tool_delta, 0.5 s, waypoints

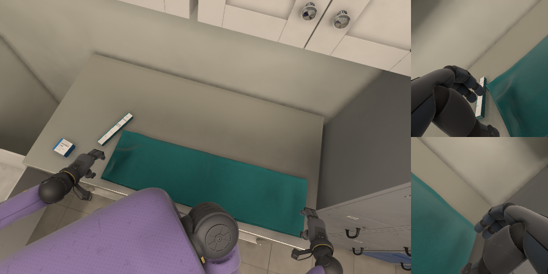R 413 899 85, 6 97 22, 25 -22 94, 53, tips 17 6 105, 26 74 107, 7 74 107. L -344 893 282, 6 97 22, -28 22 -93, 51, tips 17 -7 106, 26 -74 107, 7 -74 107. Camera 1034, 6 91 42, 100 -7 0

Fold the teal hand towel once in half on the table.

R488489496498500500501t500500500i500500500m500500500 L501502504501501502501t500501500i500500500m500500500
